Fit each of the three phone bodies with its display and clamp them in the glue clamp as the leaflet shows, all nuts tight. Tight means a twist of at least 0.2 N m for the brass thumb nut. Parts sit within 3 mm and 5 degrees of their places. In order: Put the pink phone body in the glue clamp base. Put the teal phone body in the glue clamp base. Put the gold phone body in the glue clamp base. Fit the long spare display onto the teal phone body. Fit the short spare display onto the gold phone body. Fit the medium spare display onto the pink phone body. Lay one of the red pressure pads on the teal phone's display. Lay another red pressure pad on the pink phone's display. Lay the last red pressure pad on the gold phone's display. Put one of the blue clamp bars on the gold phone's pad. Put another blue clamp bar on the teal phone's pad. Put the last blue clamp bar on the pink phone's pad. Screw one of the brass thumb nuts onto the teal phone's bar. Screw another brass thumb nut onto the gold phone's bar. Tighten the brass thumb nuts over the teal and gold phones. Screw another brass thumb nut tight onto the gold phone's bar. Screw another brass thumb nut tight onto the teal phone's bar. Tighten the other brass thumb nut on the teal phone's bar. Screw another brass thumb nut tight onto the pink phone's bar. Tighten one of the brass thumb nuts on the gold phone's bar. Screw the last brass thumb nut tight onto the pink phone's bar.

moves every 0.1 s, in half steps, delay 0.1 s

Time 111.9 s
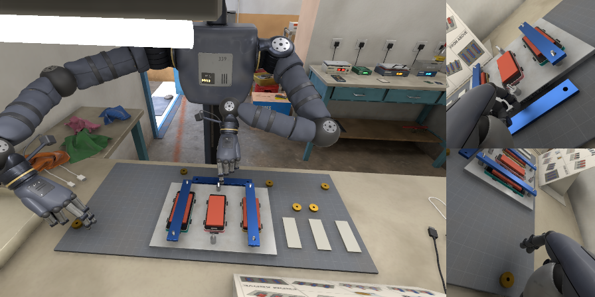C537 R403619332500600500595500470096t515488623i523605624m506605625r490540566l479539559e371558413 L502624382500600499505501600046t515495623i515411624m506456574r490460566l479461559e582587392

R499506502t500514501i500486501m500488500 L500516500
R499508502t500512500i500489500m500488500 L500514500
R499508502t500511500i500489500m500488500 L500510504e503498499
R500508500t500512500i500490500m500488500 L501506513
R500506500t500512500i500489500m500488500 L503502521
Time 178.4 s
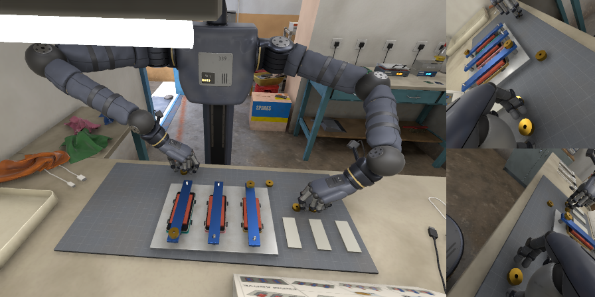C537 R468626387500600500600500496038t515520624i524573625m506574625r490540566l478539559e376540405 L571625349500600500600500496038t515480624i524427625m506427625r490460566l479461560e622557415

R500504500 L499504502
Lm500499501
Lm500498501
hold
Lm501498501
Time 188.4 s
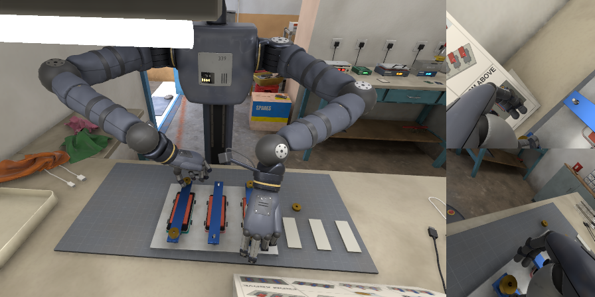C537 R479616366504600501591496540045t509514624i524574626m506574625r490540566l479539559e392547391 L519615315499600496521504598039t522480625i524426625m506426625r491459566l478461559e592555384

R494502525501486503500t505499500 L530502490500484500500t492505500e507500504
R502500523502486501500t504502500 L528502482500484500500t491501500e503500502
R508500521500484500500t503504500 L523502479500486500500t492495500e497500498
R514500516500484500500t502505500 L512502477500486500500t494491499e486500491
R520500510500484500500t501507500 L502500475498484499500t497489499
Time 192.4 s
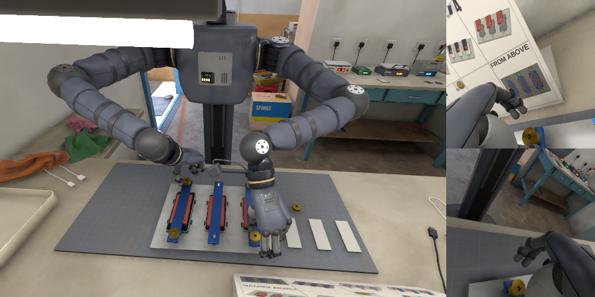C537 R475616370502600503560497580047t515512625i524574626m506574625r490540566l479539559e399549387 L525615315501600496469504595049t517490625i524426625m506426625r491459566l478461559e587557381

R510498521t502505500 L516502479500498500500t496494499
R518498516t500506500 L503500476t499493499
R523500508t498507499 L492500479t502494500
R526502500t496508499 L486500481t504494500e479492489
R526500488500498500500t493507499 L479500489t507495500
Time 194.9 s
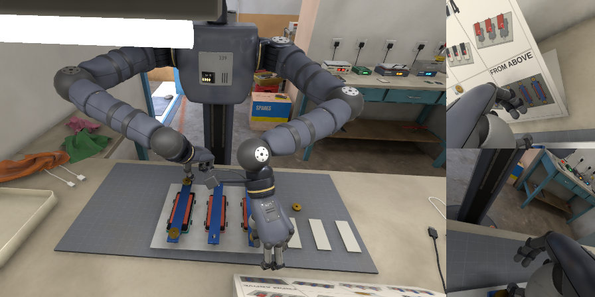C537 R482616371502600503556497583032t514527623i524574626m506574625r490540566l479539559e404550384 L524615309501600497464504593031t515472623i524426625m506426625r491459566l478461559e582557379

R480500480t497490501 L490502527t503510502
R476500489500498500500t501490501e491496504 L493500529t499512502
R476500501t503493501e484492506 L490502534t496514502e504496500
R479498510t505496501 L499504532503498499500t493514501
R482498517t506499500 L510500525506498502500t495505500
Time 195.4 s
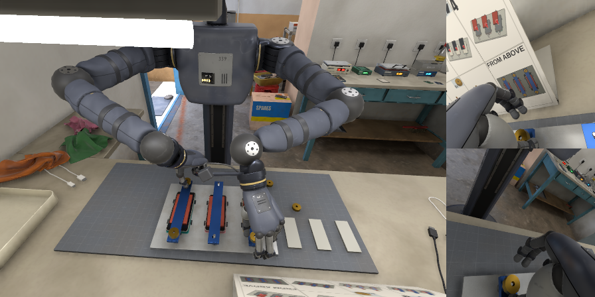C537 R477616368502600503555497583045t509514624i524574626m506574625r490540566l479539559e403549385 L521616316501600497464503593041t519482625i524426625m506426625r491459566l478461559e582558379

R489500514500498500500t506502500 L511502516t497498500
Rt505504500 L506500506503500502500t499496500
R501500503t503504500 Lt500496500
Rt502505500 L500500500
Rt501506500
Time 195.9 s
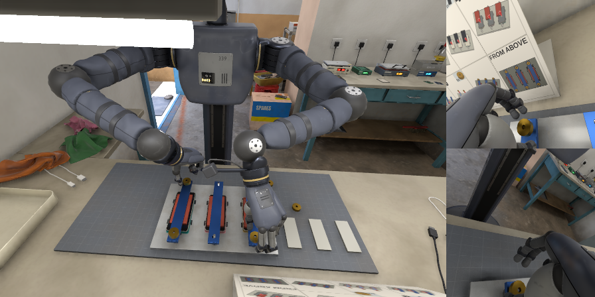C537 R475616370502600503554497584046t517513625i524574626m506574625r490540566l479539559e400549386 L522616319500600500463500593040t515481625i524426625m506426625r491459566l478461559e585557380

hold
Rt499506499
Rt499506499 L501500503
Rt498506499
Rt497506499
hold
Rt497506499
R504500505 Lt500494500i500505500m500505500
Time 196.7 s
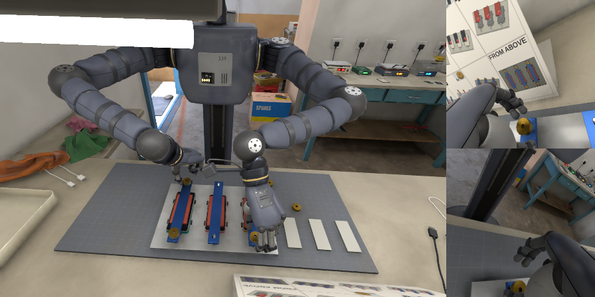C537 R474616370502600503555497584043t517516624i524574626m506574625r490540566l479539559e400549386 L522616319500600500463500593040t515481625i524426625m506426625r491459566l478461559e585557380

R506500516t496507499 L503500499500502500500
R509500523t496507500 L503500499500504500500t500495500i500505500m500505500
R517498522 L502500501500504500500t500495500i500505500m500505500
R517498518 L500500500500506500500t500495500i500505500m500505500
R503498514t494508499 L500500500500508500500t500494500i500505500m500505500
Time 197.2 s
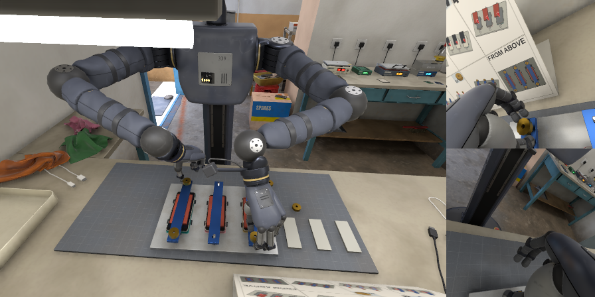C537 R476616374501600503555497584044t518515625i524574626m506574625r490540566l479539559e399549387 L522616319500600500465500594026t515474625i524434625m506433625r491459566l478461559e585557381

R489500507501496498500t493510498 L502500501500510500500t500494500i500505500m500505500
R479500489t493510498 L502500501499518502500t499500499i500505500m500505500
R481500467497498501500t499502499e505492496 L502500501500530500500t500495498i500502499m500501499
R500502448496500502500t502497501 L502502501500544500500t501480493i498509496m500507496r500500498l501500498
R514502448495498504500t503496501 L499502502500556500500t503466487i497516494m500513494r499500497e538490519
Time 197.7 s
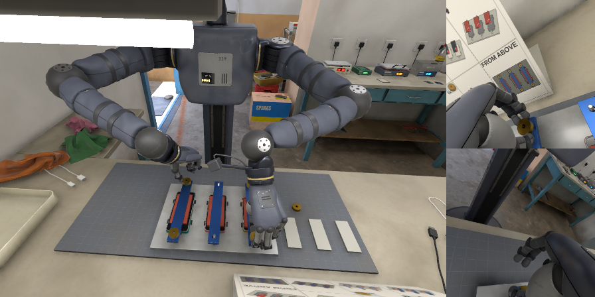C537 R472616371501600502554498584035t513524623i524574626m506574625r490540566l479539559e398549388 L522616319500600500483500599019t516471624i524437626m506438625r491459566l478461559e588557382

R513502468t501496501 L500500500499562502500t504462482i497520492m499517492l501499497
R505502489497500501500 L498500499499564502500r500500497
Rt500499500 L496500500500564500500t499464483m500514493r500500497l501500498
L496500500500564500500i496520492l500500498e520484510
Rt500499500 L496500500499564502500t496465483r500500497l500500498
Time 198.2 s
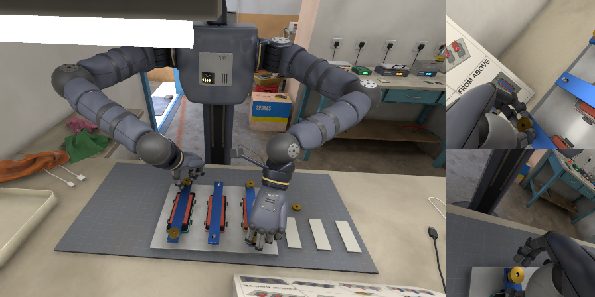C537 R475617365500600500553500585039t515520624i524574626m506574625r490540566l479539559e403548385 L523616319500600500539500592013t521467624i525437625m504441624r490459561l479460555e597555387

L494500501499566502500
Rt500498500 L494500501500566500500t493465483i497521492m501511494r500499497l500499498
L493500503500566500500
L493500503502566501500t490466483l500499498
L495500504502566501500t489466483m501512494r500499499
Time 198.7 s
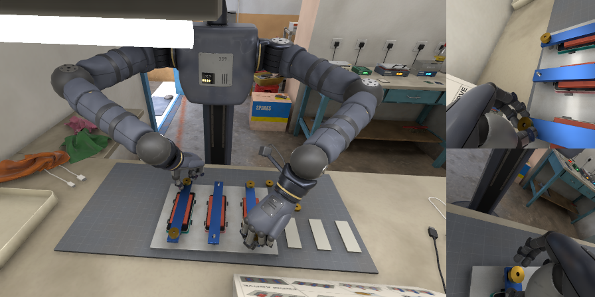C537 R474617365500600500553500585039t515520624i524574626m506574625r490540566l479539559e402549385 L522616319500600500583501556012t524466624i525438625m504441624r490459557l478459552e598554388

L501498498500566500500t489467483i496516493m501515492l500499499
L501498498500566500500
L501498498500566500500t487467484r499499499
L501498498500566500500e442502472
Rt500499501 L500498500501566498500t485468484i497517493
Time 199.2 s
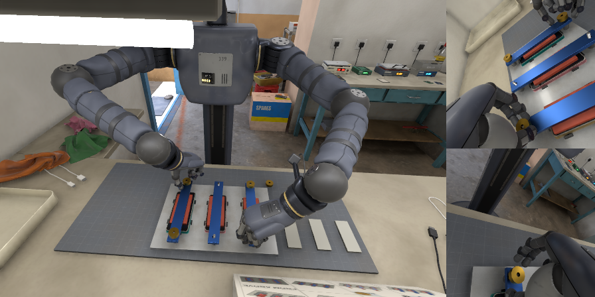C537 R474617365500600500553500585040t515519624i524574626m506574625r490540566l479539559e402549385 L522616319499600500600501501010t525464623i524440625m504440624r490457556l478458551e589560383

L500498500499566497500
L500498500499566497500
L502498501501560498500t493468483i497519492m502517492
L503496492500534500500
hold
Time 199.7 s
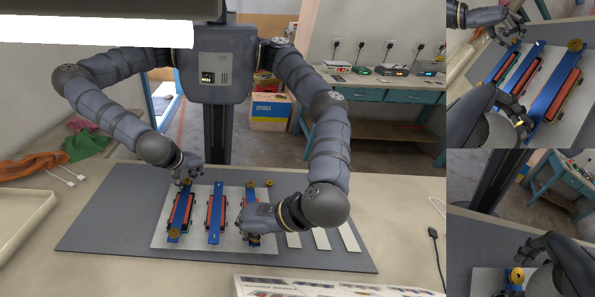C537 R474617365500600500553500585041t515518625i524574626m506574625r490540566l479539559e403549385 L522617320499600500586501449000t527454620i523444623m506440624r489457556l478458551e571560376

L503496495499502497500t493477488i497514495
Rt500499499
Rt500506499i499494499m500495500 L504496493t494480489i497513494m498516492
R501502498500502500500 L504498493501496498500t492495497i499504497m498508496r500500502l501501502
R501500498500504500500t500505500i500495500m500495500 L504498493498490499500t491517504i500491500m499495499r500501504l501503504
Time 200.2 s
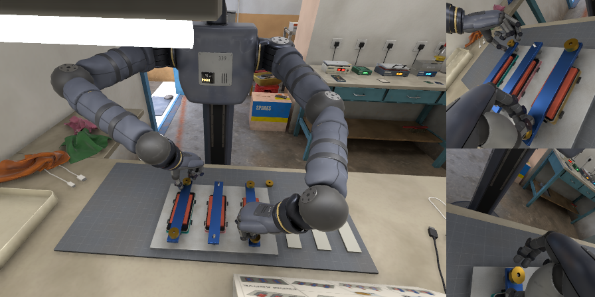C537 R474617365500600500553500585035t515521624i524571625m506572625r490540566l479539559e403548385 L522616320499600500585501447000t529451619i523444624m508440624r489457556l478458551e568559375

R500500500502504501500t500504500i500497500m500495500 L504498493498472499500t490529506i501484502m499487501r501502508l501502507
R500500500502506501500t500503500i500496500m500495500 L505498492501450498500t488532506i501486502m500485501e562498518
R501502498500508500500t500504500i500496500m500495500 L508500491501426498500t486535506i500492501m499491501r500501505e588496530
R500502496500510500500t500504500i500496500m500495500 L506506494501412498500t485525501l500500502
R499500497500518500500t500504500i500496500m500495500 L502502501500406500500t494503500
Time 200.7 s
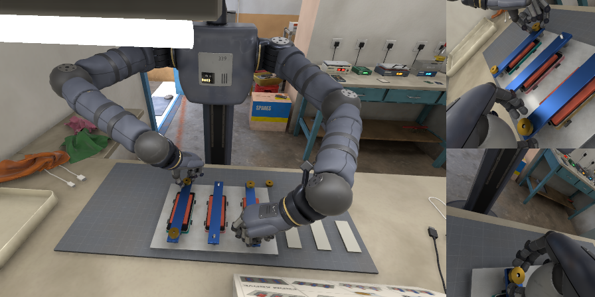C537 R474617365500600500558500581022t516527624i524564625m506564625r490540566l479539559e401548385 L522616319500600500599500487043t517484625i524427626m506426625r490460565l479461559e581559379

R500500500500526500500t499504500i500501500m499500500 L500498504500408500500t499493500m500501500
R499500502500536500500t500507498i499496499m500497498 L500498504500418500500t502491500e552472526
R498502499500542500500t503522492i498490496m499490495r500500498l500500498 L499500502499426502500
R499502502498548499500t505529488i498485495m499486494r500500497l501500497 L498500499499442502500
R499500502498556499500t505527489r500500497e460486526 L499498502499470502500
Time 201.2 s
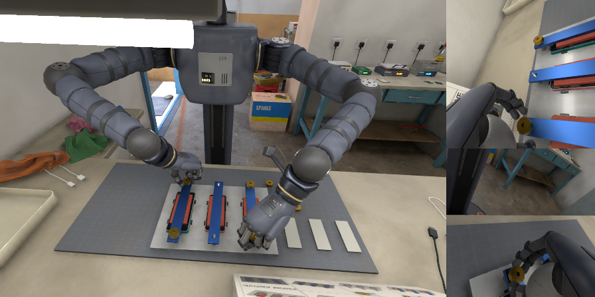C537 R474617365499600500580501561017t514530624i524563625m506561624r490540565l478539558e396548389 L523616319500600500582500558039t515481624i524427626m506427625r490460566l479461560e597554387

R499500502500562500500t506529488i497485495m500487494r500500497l501501497
R500500500500564500500t507532486i496484494m501485493r500500497
R500500500498564499500t507535484i497482493m500483492r500500497l500500498e468474525
R501500503498564499500i497482493r500500497l500500498
R501500503498562499500l500500498
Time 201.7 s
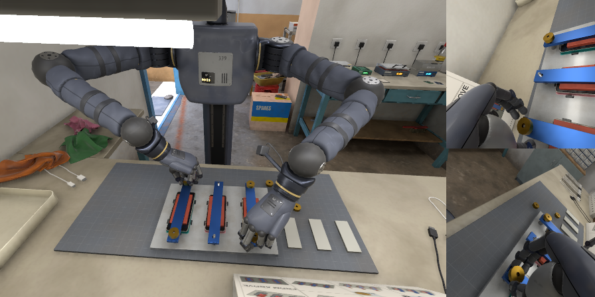C537 R474617365500600500600500508015t514531624i525562625m505560624r490540560l479540554e386544396 L523616319500600500577501564038t515480624i524427626m506427625r490460566l479461560e598553388

R502500501500556500500t507535483r500501498l500501498e496452507
R502500501500554500500e500466504
R501500503500554500500e492504509
R502500504500554500500m501485493r499501499l500501499e483538513
R501500503500558500500
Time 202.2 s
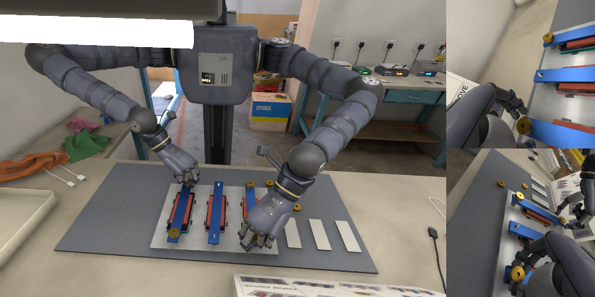C537 R474617365500600500591500458015t515531624i524562625m504560624r490541557l479541552e383536399 L523616319500600500577500564038t515480624i524427626m506427625r490460566l479461560e598553388

R501500503499562502500
R503500502499564502500m500484492r500501499
R502500501499564502500
R502500501500564500500
R503500502500564500500e534526472
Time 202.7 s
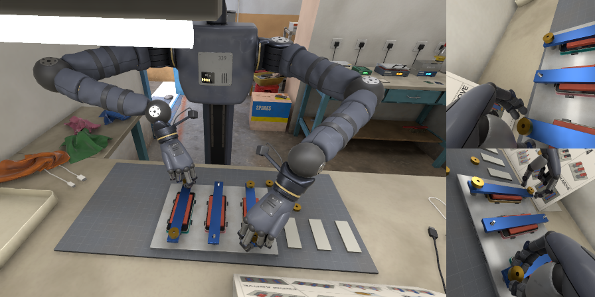C537 R474617365500600500554500416015t515531624i525562625m508561625r490542556l478542551e382548399 L522616319500600500577500564038t515480624i524427626m506427625r490460566l479461560e598553388

R504500500499564502500
R504500500499564502500
R504500500499546502500
hold
Rt508535483i496481492r500501499
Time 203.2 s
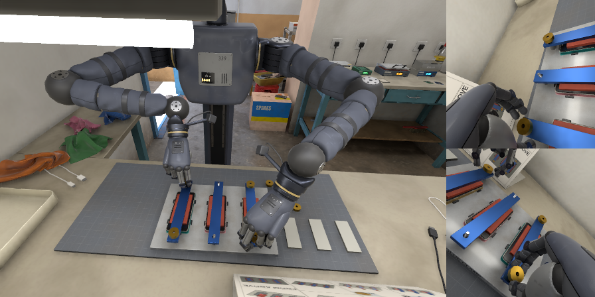C537 R474617365500600499507499400015t515531624i525562625m508561625r490542556l478542551e391555393 L522616319500600500577500564038t515480624i524427626m506427625r490460566l479461560e598553388

R504498500502500501500
hold
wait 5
L503500499
hold
hold
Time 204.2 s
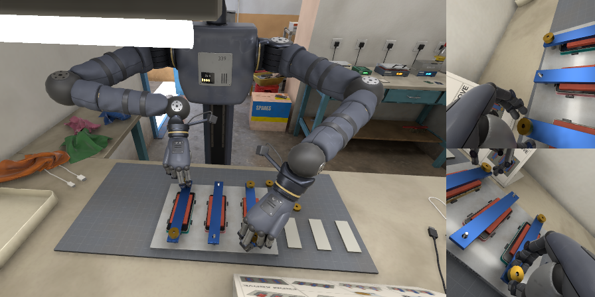C537 R474617365500600500507500400015t516531624i524562625m508560625r490543556l478542551e392555392 L522616319500600500577500564038t515480624i524427626m506427625r490460566l479461560e598553388

R504500500500498500500t506532486i497483493m498485492 L502500501t500499500i500502500m500501500
R504500500500494500500t503515495i498492497m499493497 L502500501500504500500t500496500i500506500m500504500
R504500500500476500500t500499500i500501500m500501500 Lt500496500m500504500
R506500502499454502500t500498500i500502500m500502500e472480518 L502500501502504501500t500496500i500506500m500504500
R504500500501434503500t500498500i500503500m501503500 L499500502500508500500t500496500i500506500m500504500
R502500501502420501500t500497500i500504500m501503500 L499500502500512500500t500496500i500506500m500504500
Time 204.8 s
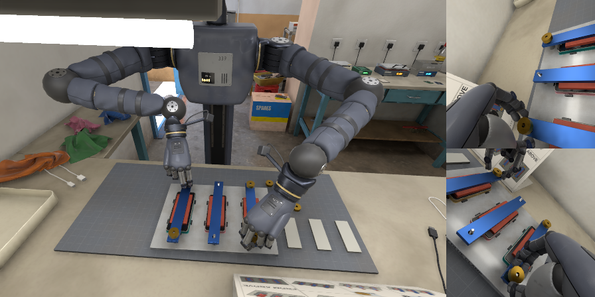C537 R474617365500600499524499403020t516528624i524564625m507562625r490543556l478542551e388553394 L523616319500600500578500562029t515476624i524434626m506431625r490460566l479461560e598553388

R499500502503414499500t500492500i500510500m500510500r500499502l500499501e465458530 L500500500500522500500t500496500i500501499m500504500
R499500502501414498500i500512500m499512500r500498506l501498505 L503500499500532500500t500496500i500499499m500504500
R500500500499426497500i500505500m499511500r500499505l500499504e498440503 L503498499500532500500t500496500m500504500e492508497
R499500497498438499500m498507500r500499503l500499503 L500500500500530500500t500495500m501500500
R499500497500444500500t499500500i500498500m499504501r500498504l500500502 L500500500500528500500t500494498i499503499m500503498
